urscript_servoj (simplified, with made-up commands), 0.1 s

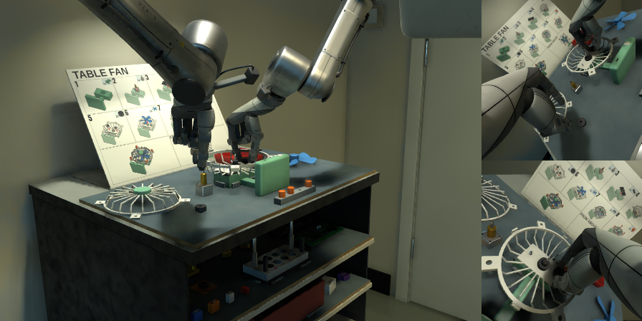R joints 82 34 -125 100 17 -45 121, 632 -61 62, 1 -1 -100, 97 23 0, 7, tips 16 33 134, 17 64 135, 7 48 74, -11 43 65. L joints 78 55 -125 125 2 -51 114, 520 145 113, 0 0 -100, -94 35 0, 17, tips 15 -27 134, 16 -74 136, 7 -47 80, -11 -43 71. Torso joints 835. Camera -245 675 346, 75 -62 -25, -64 -77 -2
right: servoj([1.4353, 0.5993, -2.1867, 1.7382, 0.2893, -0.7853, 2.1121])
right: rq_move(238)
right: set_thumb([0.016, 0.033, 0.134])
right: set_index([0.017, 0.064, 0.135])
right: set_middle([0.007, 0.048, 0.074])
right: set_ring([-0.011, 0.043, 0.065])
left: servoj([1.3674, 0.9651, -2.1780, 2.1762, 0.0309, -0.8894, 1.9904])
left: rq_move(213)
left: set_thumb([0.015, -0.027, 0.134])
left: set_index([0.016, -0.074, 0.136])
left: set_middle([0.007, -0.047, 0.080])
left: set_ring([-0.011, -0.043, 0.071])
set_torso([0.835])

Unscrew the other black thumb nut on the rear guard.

right: servoj([1.4024, 0.6802, -2.1748, 1.6134, 0.0364, -0.3318, 1.8671])
right: rq_move(255)
right: set_thumb([0.017, 0.047, 0.130])
right: set_index([0.019, 0.052, 0.131])
right: set_middle([0.007, 0.048, 0.071])
right: set_ring([-0.011, 0.044, 0.063])
left: servoj([1.3689, 0.9659, -2.1783, 2.1771, 0.0323, -0.8890, 1.9897])
left: rq_move(212)
left: set_thumb([0.014, -0.027, 0.134])
left: set_ring([-0.011, -0.044, 0.070])
